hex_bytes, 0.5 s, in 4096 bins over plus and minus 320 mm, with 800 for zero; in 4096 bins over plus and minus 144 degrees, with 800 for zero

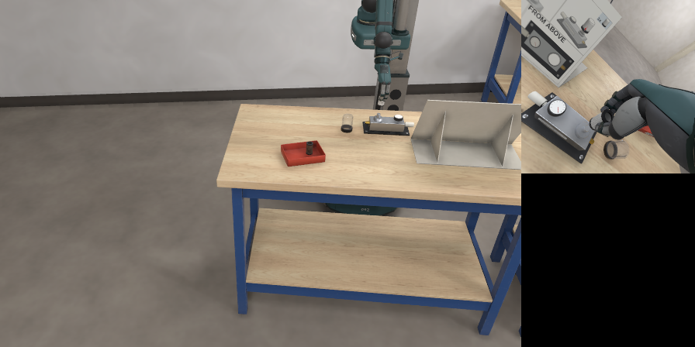R 522 938 1902, 0 100 0, -9 0 -100, 20, tips 15 28 125, 22 63 126, 5 64 125. Base. Camera 1960, 0 58 82, 100 1 0

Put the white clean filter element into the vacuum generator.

7DB80685C7FF815824F128008008008008008008008008008028007FF
